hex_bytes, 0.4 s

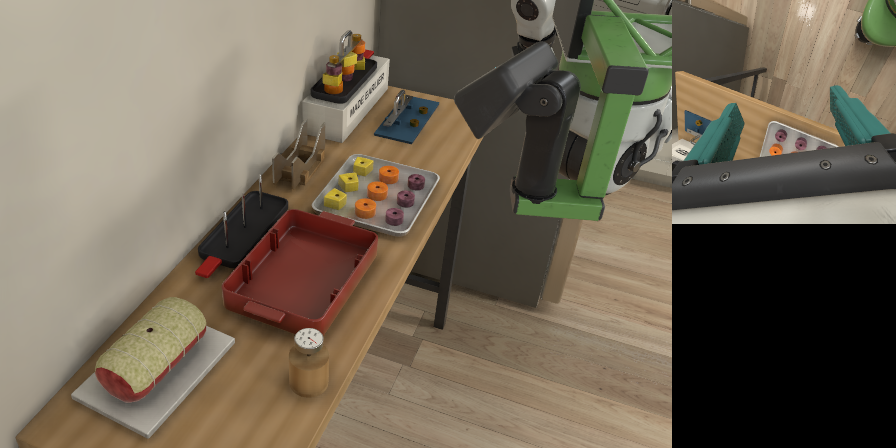R 427 690 1366, 22 95 24, 6 23 -97, 94. Base. Camera 1903, 1 61 79, 100 -2 0

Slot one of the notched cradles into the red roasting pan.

800800800800800800000AAD610800
